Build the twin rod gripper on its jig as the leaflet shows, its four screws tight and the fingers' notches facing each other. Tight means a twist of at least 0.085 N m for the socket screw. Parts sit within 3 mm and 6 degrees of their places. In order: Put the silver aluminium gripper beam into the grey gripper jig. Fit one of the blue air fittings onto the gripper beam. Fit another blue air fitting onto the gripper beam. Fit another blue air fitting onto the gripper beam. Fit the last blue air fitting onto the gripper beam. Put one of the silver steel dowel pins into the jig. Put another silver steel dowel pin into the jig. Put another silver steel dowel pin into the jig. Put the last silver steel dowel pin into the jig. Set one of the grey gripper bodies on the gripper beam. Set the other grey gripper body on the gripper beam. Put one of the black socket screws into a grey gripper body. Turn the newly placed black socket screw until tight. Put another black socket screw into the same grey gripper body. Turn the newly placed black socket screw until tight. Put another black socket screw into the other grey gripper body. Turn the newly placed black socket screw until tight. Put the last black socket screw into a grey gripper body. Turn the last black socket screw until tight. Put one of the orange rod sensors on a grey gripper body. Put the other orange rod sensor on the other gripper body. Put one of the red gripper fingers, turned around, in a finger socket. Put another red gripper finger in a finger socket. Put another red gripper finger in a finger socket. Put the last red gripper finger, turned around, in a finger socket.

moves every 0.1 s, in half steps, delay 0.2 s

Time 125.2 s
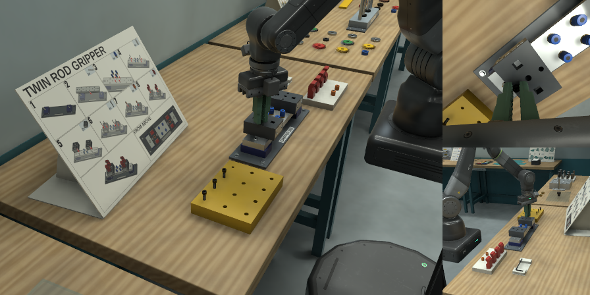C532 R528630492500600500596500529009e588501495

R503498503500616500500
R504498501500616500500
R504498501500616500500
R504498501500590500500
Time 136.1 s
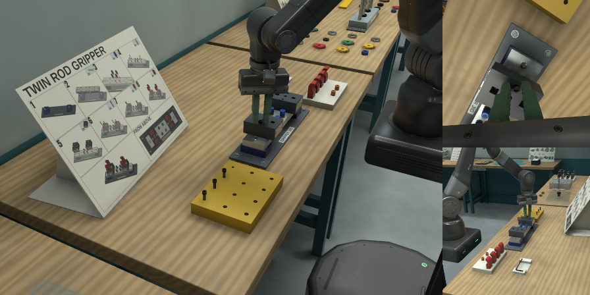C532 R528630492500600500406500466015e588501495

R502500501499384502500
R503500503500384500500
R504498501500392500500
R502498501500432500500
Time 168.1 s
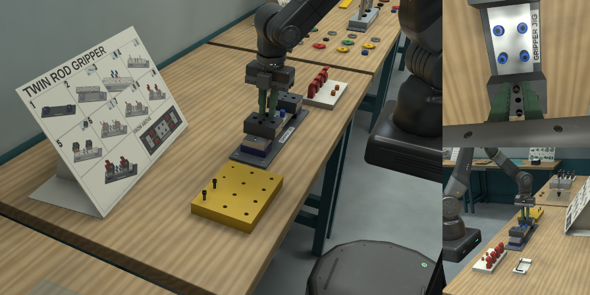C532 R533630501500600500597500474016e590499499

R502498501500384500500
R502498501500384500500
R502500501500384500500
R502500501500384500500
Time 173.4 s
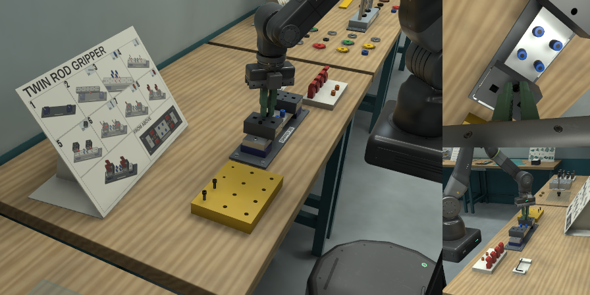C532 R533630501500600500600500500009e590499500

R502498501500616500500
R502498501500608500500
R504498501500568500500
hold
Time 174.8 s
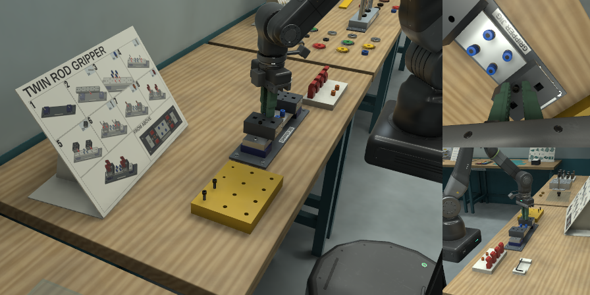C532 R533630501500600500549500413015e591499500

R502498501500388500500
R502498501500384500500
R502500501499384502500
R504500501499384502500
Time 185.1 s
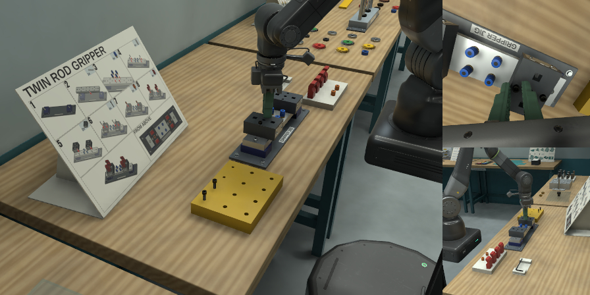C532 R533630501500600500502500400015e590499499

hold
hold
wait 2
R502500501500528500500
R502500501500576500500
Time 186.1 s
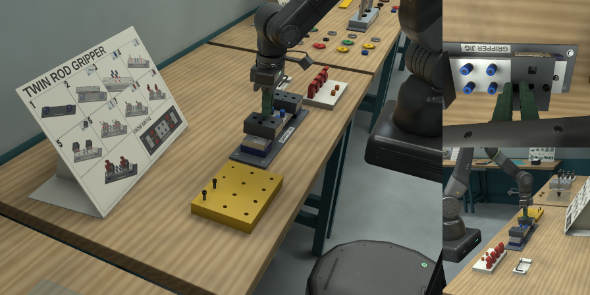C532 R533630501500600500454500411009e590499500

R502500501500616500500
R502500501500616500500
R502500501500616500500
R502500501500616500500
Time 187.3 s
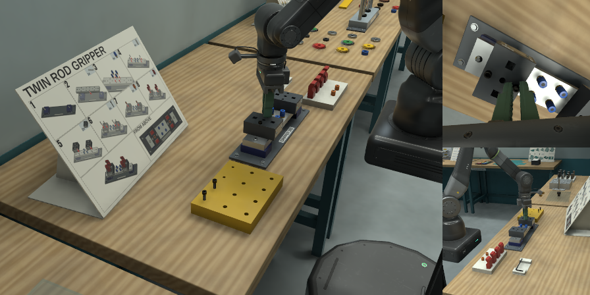C532 R533630501500600500512500599009e590499499

R502500501498616499500
R502500501498616499500
R502500501500616500500
R502500501500616500500
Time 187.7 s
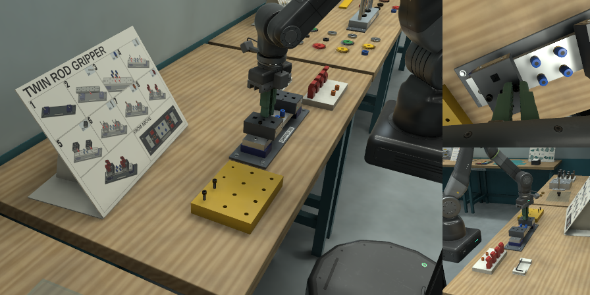C532 R533630501500600500585500553009e590499499

R502500501500616500500
R502500501500616500500
R502500501500616500500
R502500501500616500500
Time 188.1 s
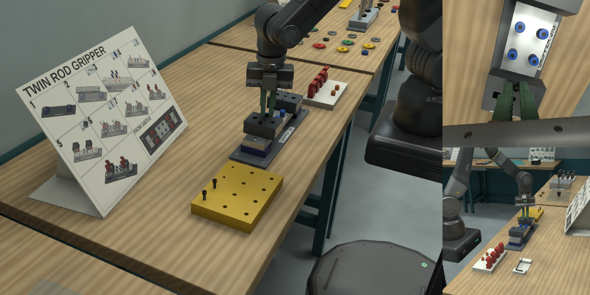C532 R533630501500600500594500467009e590499499

R502500501500590500500
R502500501500542500500
R502500501500510500500
hold
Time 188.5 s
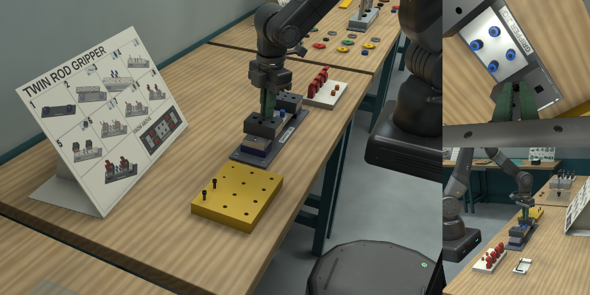C532 R533630501500600500548500412009e590499499

hold
R502500501500500500510
R502500501500500500506
hold
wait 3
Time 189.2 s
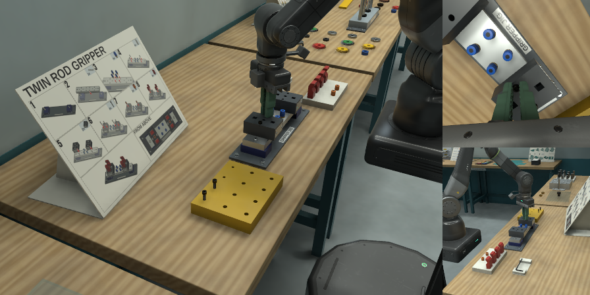C532 R533630501500600500547500412018e590499499

R502498501500474500500
R504498501499426502500
R502498501499394502500
R501498503500386500500
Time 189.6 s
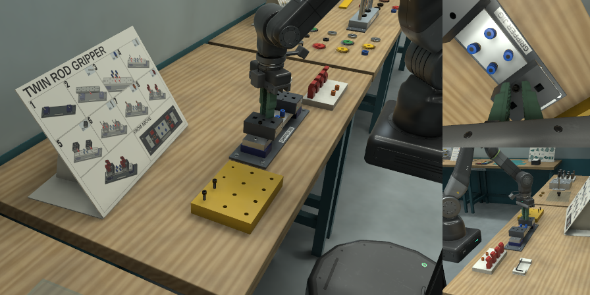C532 R533630501500600500561500420015e590499499

R501500503500384500500
R502500501500384500500
R502498501500384500500
R502498501500384500500
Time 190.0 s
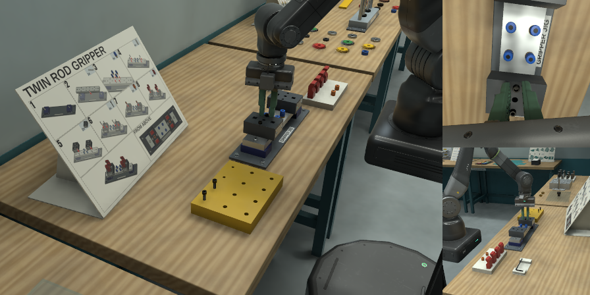C532 R533631501500600500600500496015e590499499

R502498501500384500500
R502500501500384500500
R502500501500384500500
R502498501500384500500
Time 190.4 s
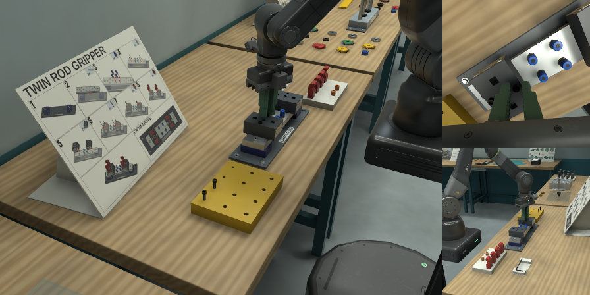C532 R533630501500600500566500575015e590499499

R502498501500384500500
R501500503500384500500
R501500503500382500500
R502498501499384502500
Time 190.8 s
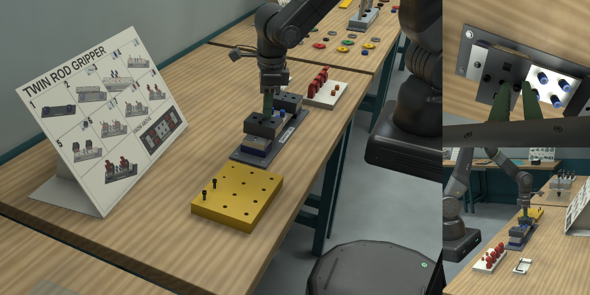C532 R533630501500600500483500599015e590499499

R502498501499384502500
R504498501500384500500
R502500501500384500500
R502500501500384500500
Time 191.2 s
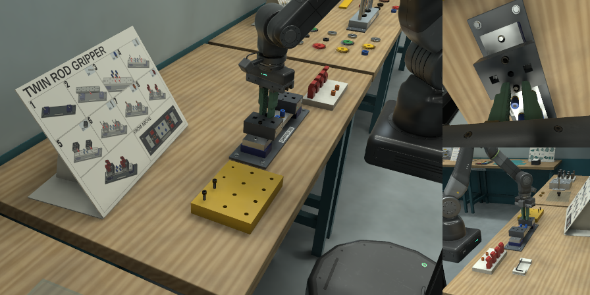C532 R533630501500600500412500548015e590499500

R501498503502384501500
R501498503499384502500
R502498501499384502500
R502498501500384500500
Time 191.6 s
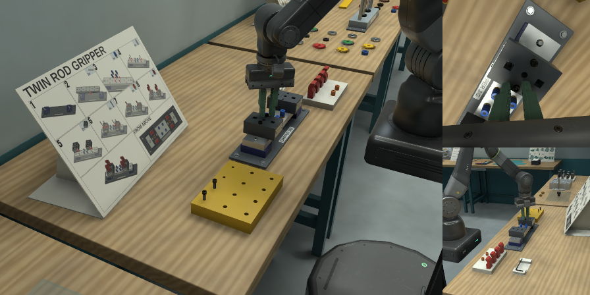C532 R533630501500600500408500462015e590499500

R502500501500384500500
R502500501500384500500
R502498501500410500500
R502498501499458502500
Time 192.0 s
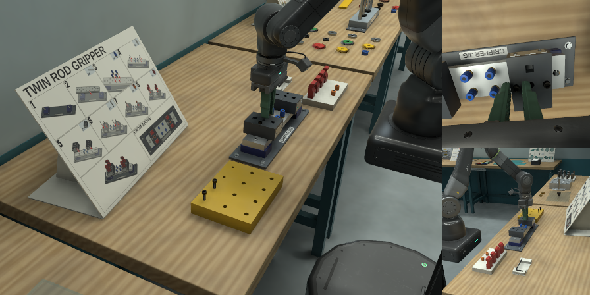C532 R533631501500600500472500404015e590499499

R502500501499490502500
hold
hold
R501498503500500500485
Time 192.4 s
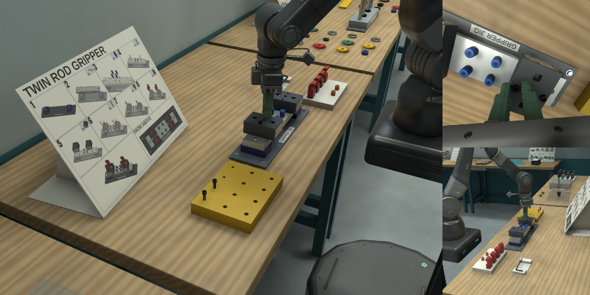C532 R533631501500600500502500400015e590499499

hold
hold
hold
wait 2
R504498501500528500500
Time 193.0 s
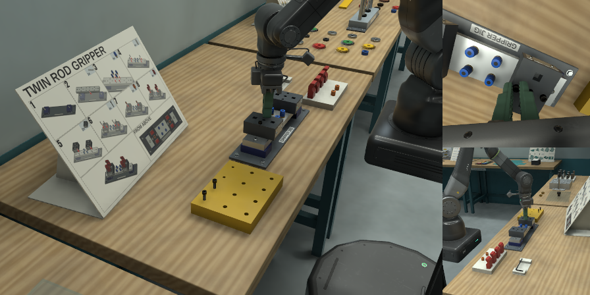C532 R533631501500600500502500400009e590499500

R504500501500574500500
R504500501500606500500
R502500501500614500500
R502500501498616499500
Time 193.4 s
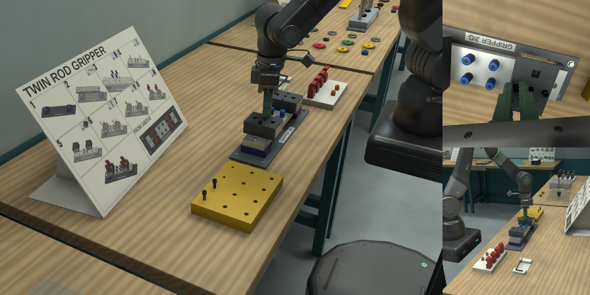C532 R533630501499600500465500406008e590499500

R502500501498616499500
R502500501501616498500
R502500501501616498500
R502500501500616500500
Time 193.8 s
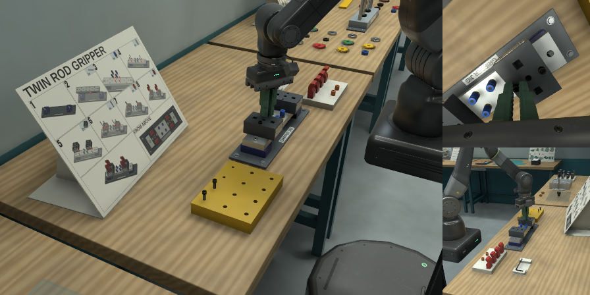C532 R533630501500600500405500469008e590499499

R502500501500616500500
R502500501500616500500
R502500501500616500500
R502500501500616500500
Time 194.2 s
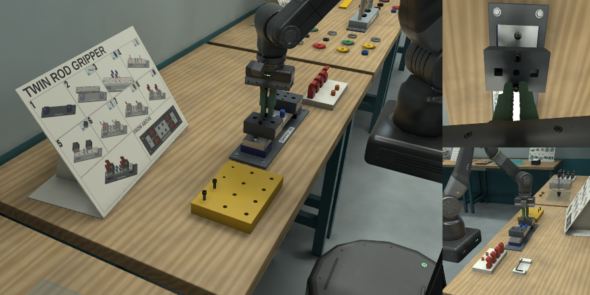C532 R533630501500600500416500554008e590499499

R502500501500616500500
R502500501500616500500
R502500501500618500500
R502500501500618500500
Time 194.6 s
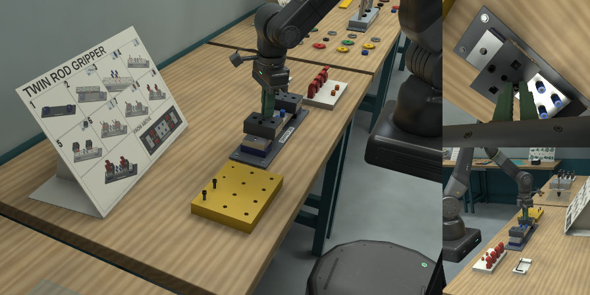C532 R533630501500600500490500599008e590499499

R502500501500616500500
R502500501500616500500
R502500501500616500500
R502500501500616500500
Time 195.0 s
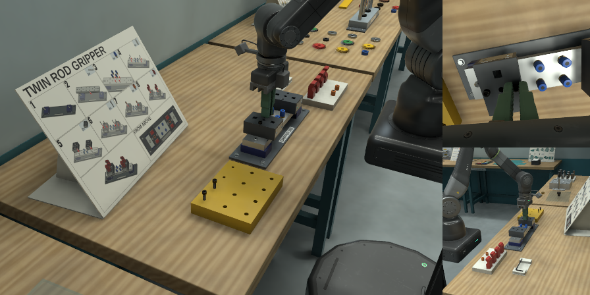C532 R533631501500600500571500570008e590499499

R502500501499616502500
R502500501500616500500
R502500501500616500500
R502500501500616500500
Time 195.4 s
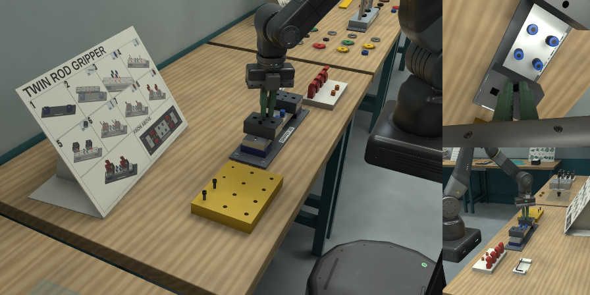C532 R533631501500600500599500488008e590499499

R502500501500616500500
R504500501500590500500
R504500501500542500500
hold
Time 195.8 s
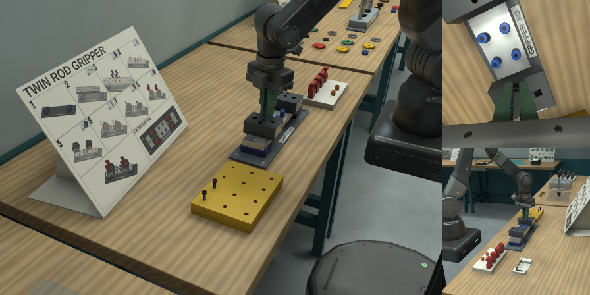C532 R533631501500600500555500417008e590499499

hold
R504500501500500500510
R502500501500500500507
hold
hold
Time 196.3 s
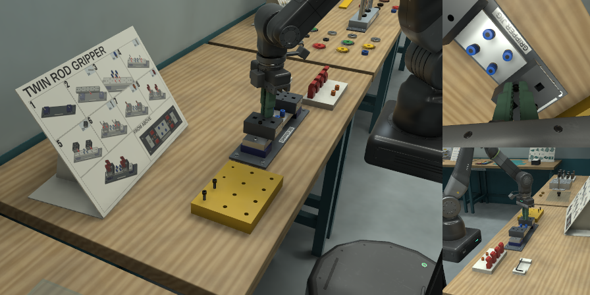C532 R533631501500600500546500411008e590499499

R502500501500492500500
R502498501500452500500
R502498501500410500500
R501498503499394502500
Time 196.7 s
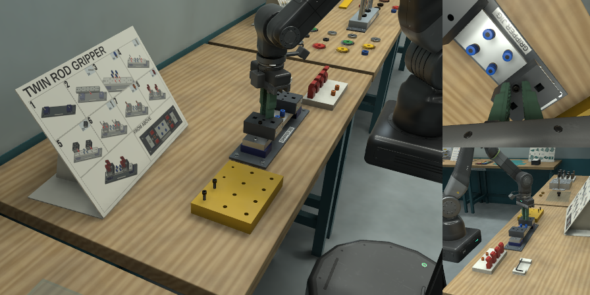C532 R533631501500600500553500415015e590499499

R501498503499392502500
R502498501500390500500
R502500501500390500500
R502500501500390500500
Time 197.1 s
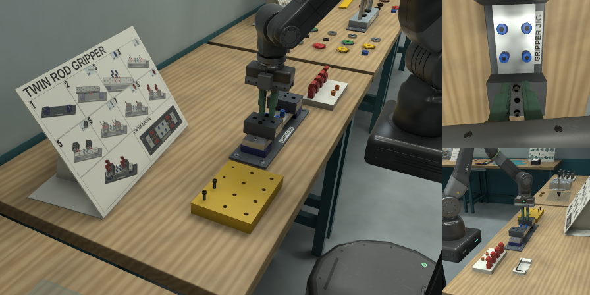C532 R533631501500600500598500479015e590499499

R502498501500390500500
R502498501500390500500
R502498501500392500500
R502500501500392500500
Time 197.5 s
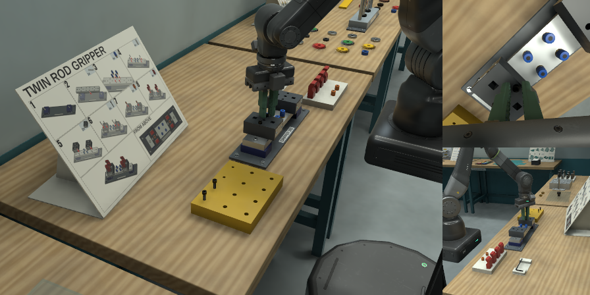C532 R533631501500600500580500560015e590499499

R502500501500390500500
R501498503500390500500
R501498503499390502500
R502498501499390502500
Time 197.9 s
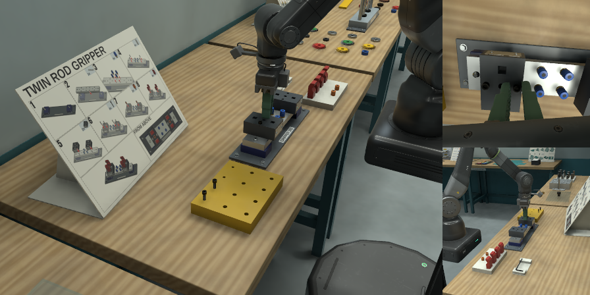C532 R533631501500600500509500600015e590499499

R504498501500390500500
R502498501502390501500
R502500501500392500500
R502500501500392500500
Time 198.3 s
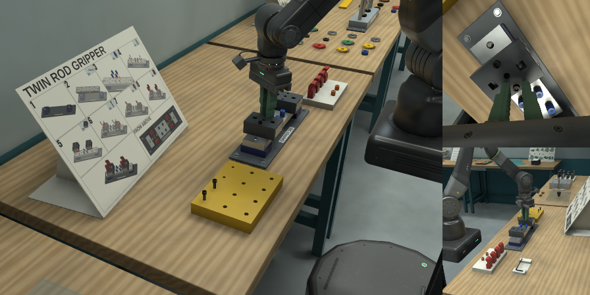C532 R533630501500600500431500573015e590499499

R501498503499390502500
R502498501499390502500
R502498501500390500500
R502498501502390501500
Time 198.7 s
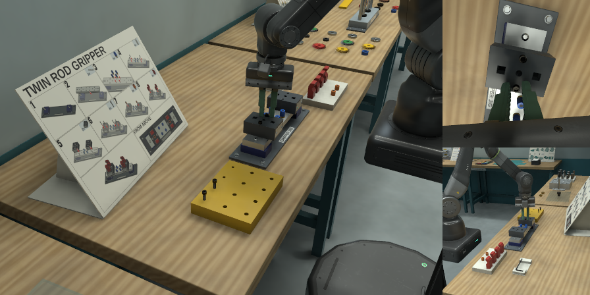C532 R533631501500600499400500508015e590499500

R502500501500398500500
R504500501500438500500
R501498503499480502500
hold
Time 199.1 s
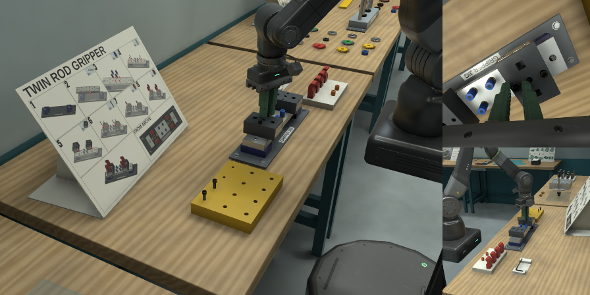C532 R533631501500600500430500428015e590499499

R502498501500500500500
R502500501500500500485
hold
hold
hold
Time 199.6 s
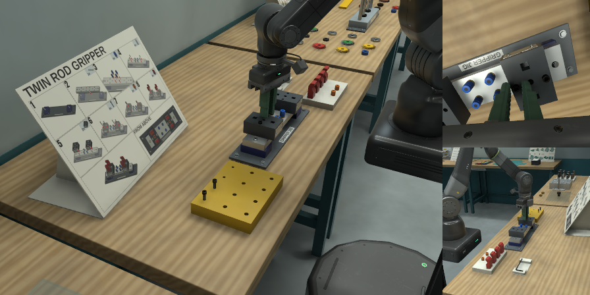C532 R533631501500600500433500426015e590499500

R502498501500508500500
R502498501500546500500
R502498501500588500500
R502498501500606500500
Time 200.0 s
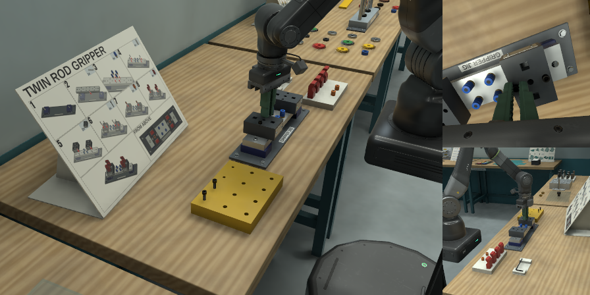C532 R533631501500600500431500428008e590499500

R502498501500608500500
R502498501500608500500
R502498501498608499500
R502498501498608499500
